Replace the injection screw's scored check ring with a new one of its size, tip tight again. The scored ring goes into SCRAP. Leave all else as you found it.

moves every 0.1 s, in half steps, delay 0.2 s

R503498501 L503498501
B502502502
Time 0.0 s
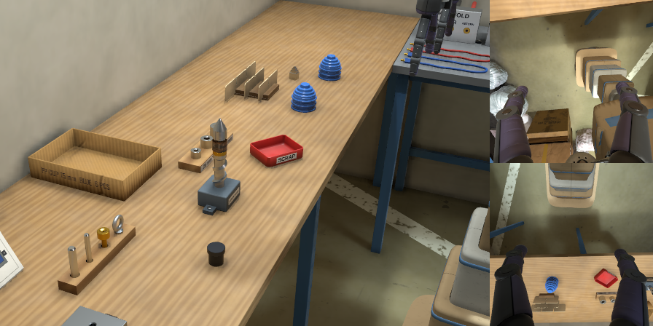C529 R617616612500600500456500410126t500426646i500574647e657548650 L586605546500600500544500590126t500575646i500426647e614540499

B506506508
B512511516
B519517524
B525523531
R499498498 L499498498 B530528537
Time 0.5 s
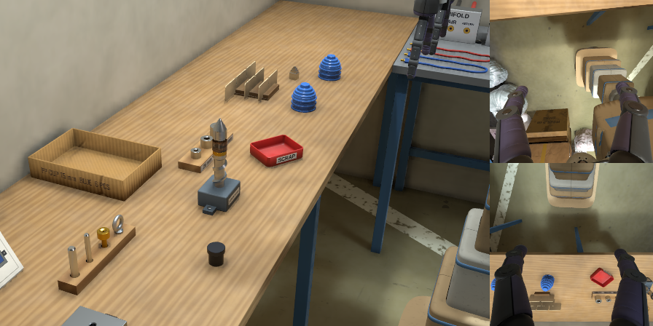C529 R611616608500600500460500408126t500426646i500574647e652548648 L583605541500600500541500591126t500575646i500426647e612540496

B535533544
L503498497 B537536548
B540540553
B543542556
B544543557
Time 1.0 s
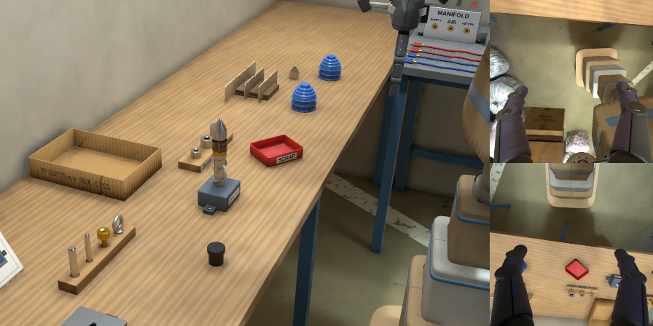C529 R584616588500600500475500403126t500426646i500574647e620548635 L567605517500600500526500597126t500575646i500426647e604540479

B544543556
B543542555
B541540554
B539538551
B536535546
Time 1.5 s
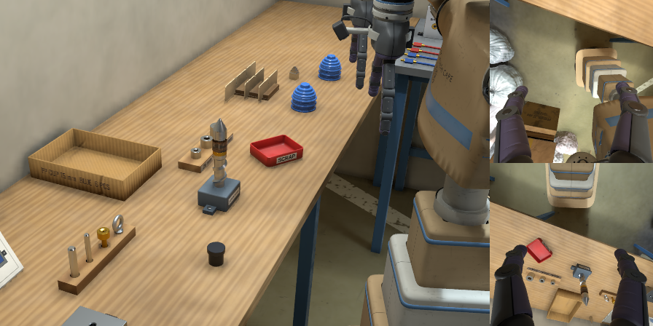C529 R554616554500600500496500400126t500426646i500574647e580548608 L552605482500600500504500600126t500575646i500426647e598540452

B532530540
B527526535
B521520527
B516515520
B510509512
